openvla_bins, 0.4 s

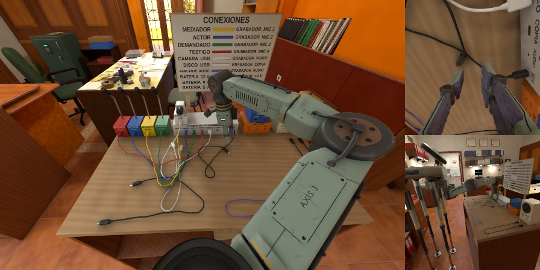R 114 8 647, 21 77 61, 26 -64 72, 28. Base. Head 0 41. Camera 505, 0 -75 -66

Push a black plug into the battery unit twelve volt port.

122 133 125 128 169 166 60 128 128 128 128 128
